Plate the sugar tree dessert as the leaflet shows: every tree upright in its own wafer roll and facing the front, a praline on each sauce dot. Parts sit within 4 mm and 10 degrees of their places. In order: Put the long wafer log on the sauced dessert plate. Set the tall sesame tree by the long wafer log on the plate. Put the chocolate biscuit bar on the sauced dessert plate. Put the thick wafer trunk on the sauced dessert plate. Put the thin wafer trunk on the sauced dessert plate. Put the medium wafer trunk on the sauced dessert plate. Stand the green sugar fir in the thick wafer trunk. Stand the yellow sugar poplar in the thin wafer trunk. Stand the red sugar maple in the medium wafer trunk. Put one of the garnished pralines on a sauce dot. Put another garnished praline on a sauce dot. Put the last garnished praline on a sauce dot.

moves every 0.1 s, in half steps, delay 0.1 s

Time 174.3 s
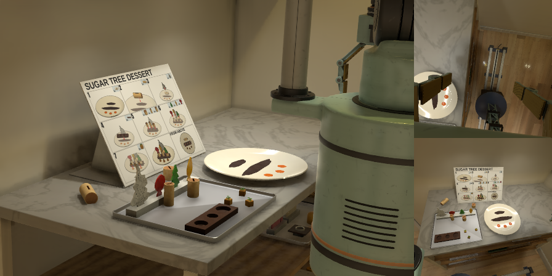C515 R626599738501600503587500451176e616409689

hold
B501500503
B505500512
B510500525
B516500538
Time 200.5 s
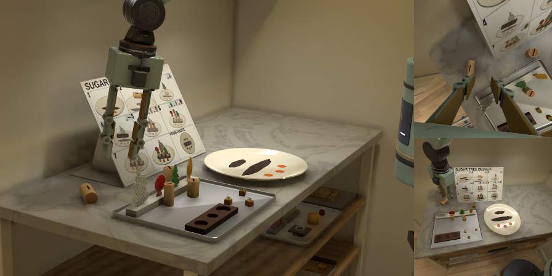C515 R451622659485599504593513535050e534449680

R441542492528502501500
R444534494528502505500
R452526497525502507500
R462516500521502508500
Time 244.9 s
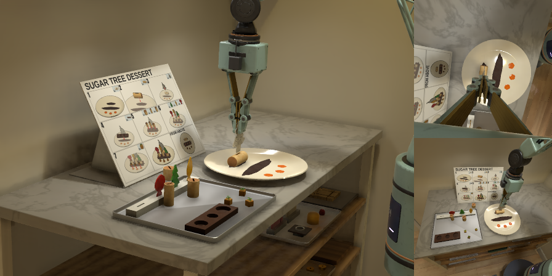C515 R530622735500600502588501452001e605449729

hold
R500502500
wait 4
R500502500
R500504500
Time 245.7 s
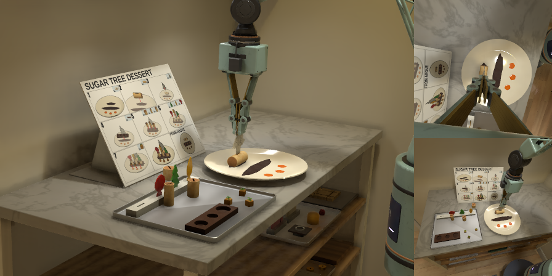C515 R530622735500600502588501452001e604449729

R500504500
R500502500
R500502500
R500504500
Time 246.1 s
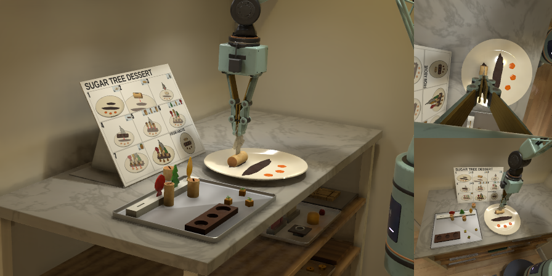C515 R530623735500600502588501452001e604450729

R498506500
R500506500
R500506502
R500506502
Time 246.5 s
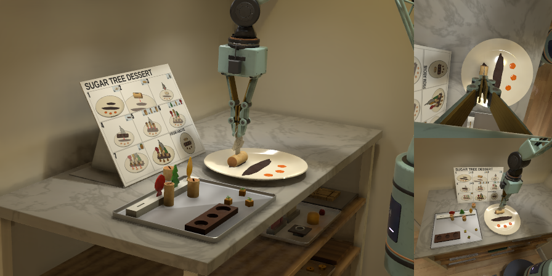C515 R529624735500600502588501452001e603450729

R500508500
R500506500
R498504500
R500504500
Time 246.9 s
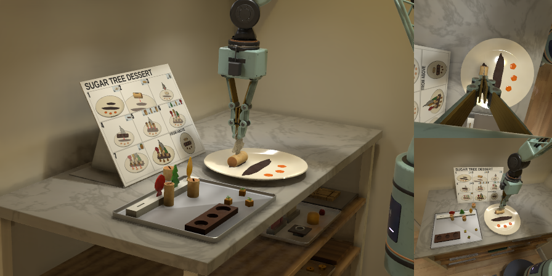C515 R529626735500600502588501452001e602451729

hold
R500502500
R500502498
hold
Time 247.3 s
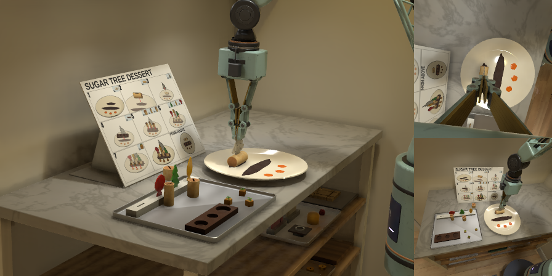C515 R529626735500600502588501452001e601451729

R500502498
R500502500
R502504500
hold
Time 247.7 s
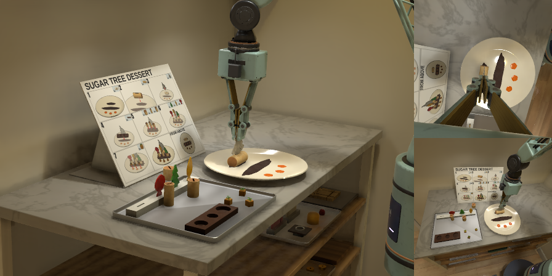C515 R529627735500600502588501452001e601451729

R500500500
hold
R500500500
hold
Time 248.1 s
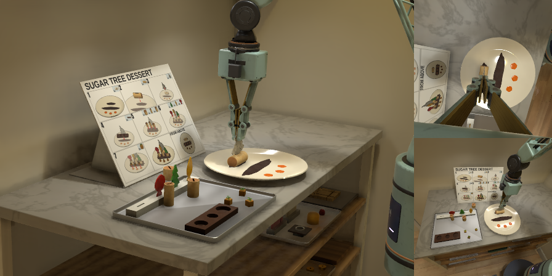C515 R529627735500600502588501452001e601451729

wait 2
R500500500500500500508
hold
R502500500500500500514
R502500500500500500504
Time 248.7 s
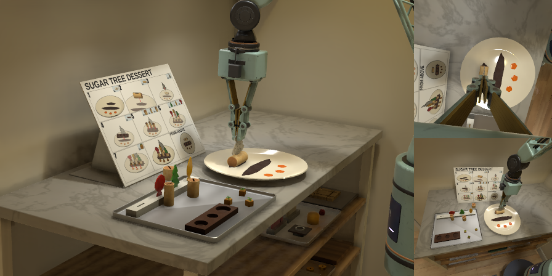C515 R529627735500600502588501452002e601451729

hold
hold
hold
hold
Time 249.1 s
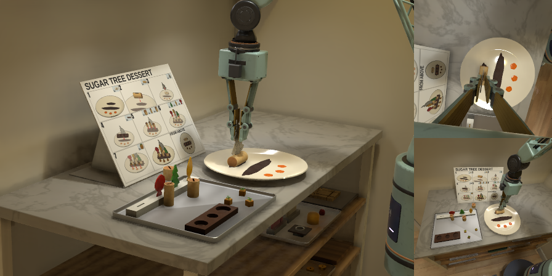C515 R530627735500600502588501452010e601451729

R500500500500500500522
hold
hold
hold
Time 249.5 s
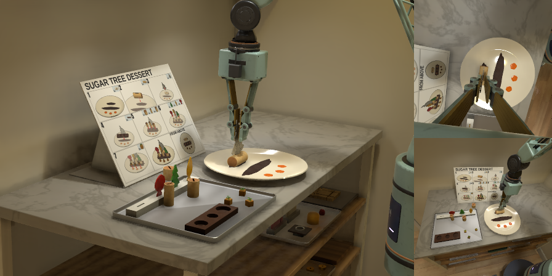C515 R530627735500600502588501452018e601451729

hold
hold
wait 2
R498488502
R498472502
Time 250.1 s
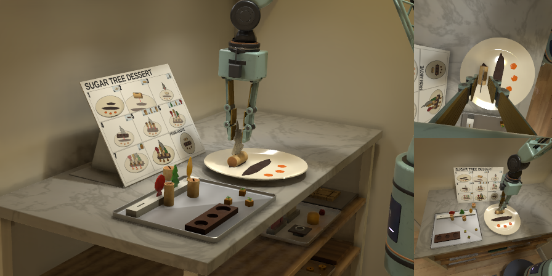C515 R530627735500600502588501452032e601451729

R500452500
R500438500
R498420498
R497416492500496498500
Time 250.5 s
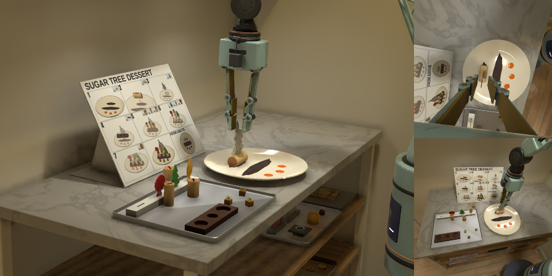C515 R529617735500600502588501452032e608448728

R492442465500484498500
R488478438500472498500
R484502424500466498500
R486510422500464498509
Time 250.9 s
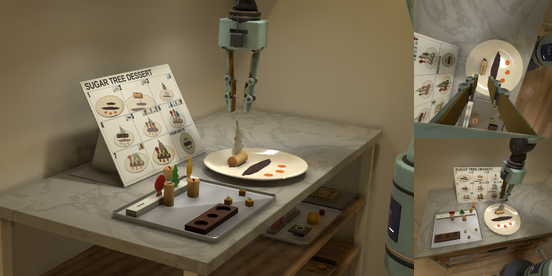C515 R528605729500600503593501462032e616445725

R486516422498462500500
R488516420496464500523
R488516418496464500500
R488518418496464500515
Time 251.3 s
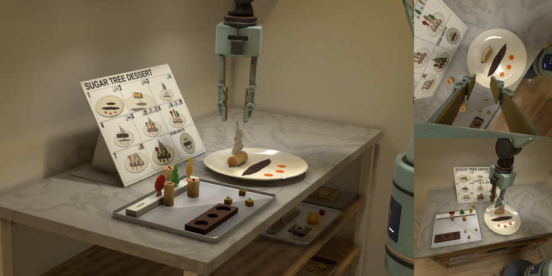C515 R525607712500600504599501488055e611446718

R490518421496464500500
R490516423496464500517
R488518420496464502500
R488518420496464502517
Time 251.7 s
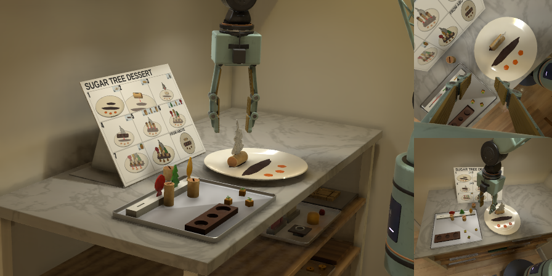C515 R522611696500600504599500515083e606449710

R490516421496464500500
R488516422498464500516
R488516422498464500500
R490518425496464500516
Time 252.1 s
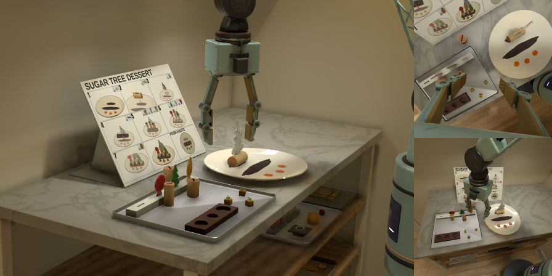C515 R519614679499600504591499541112e601452702

R488520422496464502500
R488518420496464502517
R486518418496464500500
R484516420496464500517
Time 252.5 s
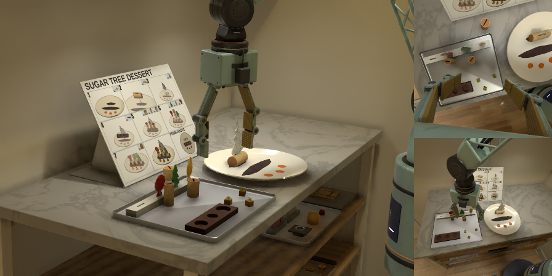C515 R516618663498600503577499564140e597456693

R486516420496464502500
R486516422496466502516
R486526420498472502500
R486540418498480500507
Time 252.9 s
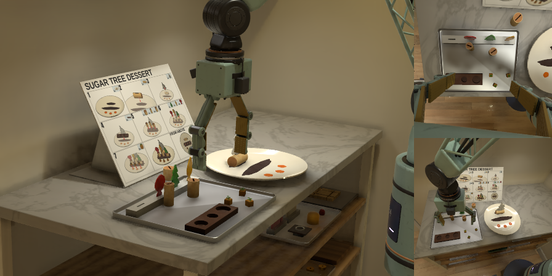C515 R512621646498600502557499582170e592461683

R488556422496490500500
R485566434496496502500
R490568457
R496566477
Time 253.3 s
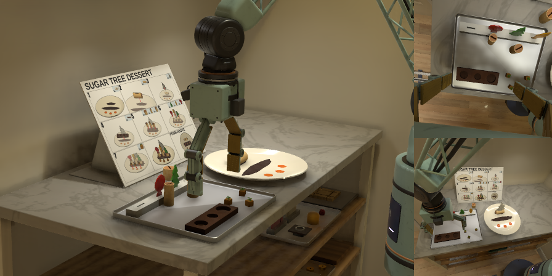C515 R509632630499600503548498588176e584470672

R499554494
R498538498
R500518500
R500506500
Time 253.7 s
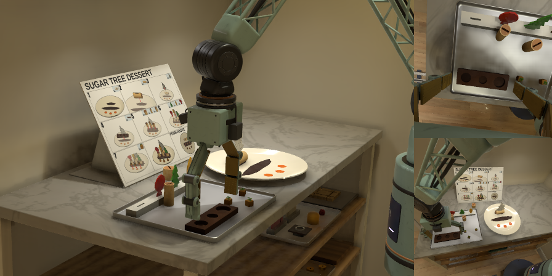C515 R509643627498600502548499588176e578476667

hold
hold
hold
R500504500
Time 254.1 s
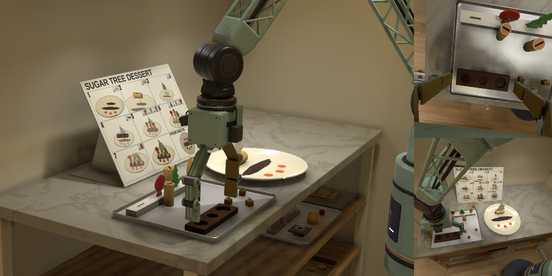C515 R509644627498600501548500588176e578476667

R498508500
R498510498
R500508498500502500500
R500508500
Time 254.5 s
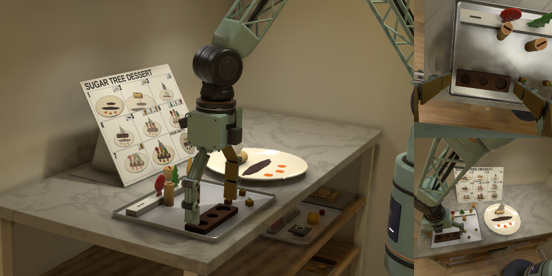C515 R508646626498600501548500587176e577477667

R500508502
R500510500
R500510500
R500510500
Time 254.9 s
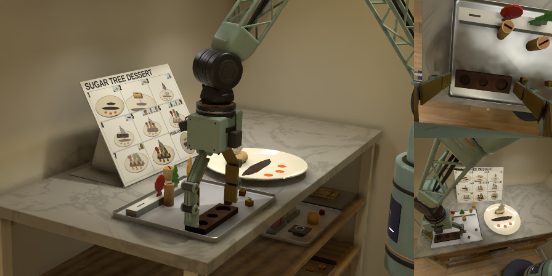C515 R508648626498600501549500587176e577478666

R500510502500500500497
R500510502
R500510500
hold
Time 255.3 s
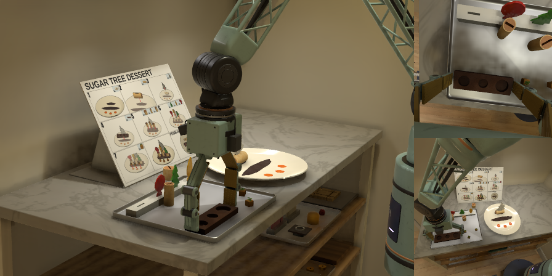C515 R508650627498600501549500587173e575479666

hold
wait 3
R500500500500500500488
hold
hold
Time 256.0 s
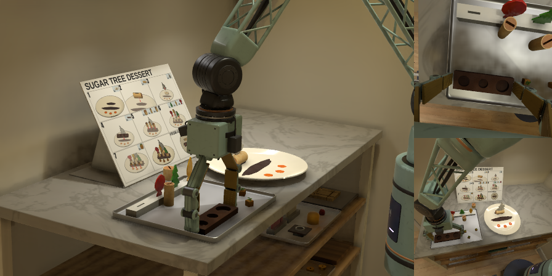C515 R508650627498600501549500587173e575479665

hold
hold
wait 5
R500490500
R500476500
